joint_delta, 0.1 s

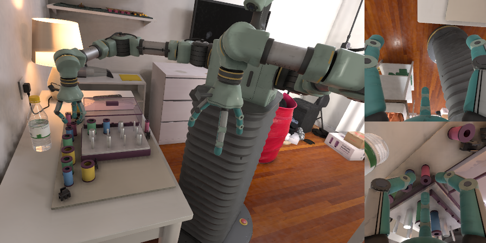R joints 86 65 -97 75 -118 96 -7, 501 -516 91, -1 0 -100, -98 21 1, 40, tips 0 -28 147, 25 14 147, -25 14 147. L joints 106 28 -90 108 -112 113 -47, 443 93 268, 0 0 -100, 0 -100 0, 142, tips 0 82 147, 71 -41 147, -71 -41 147. Torso joints 330. Base. Camera 950 280 553, -77 -46 -45, -56 81 14

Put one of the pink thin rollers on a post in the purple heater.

R473496506494508472511492t500504499i496498499m505498499
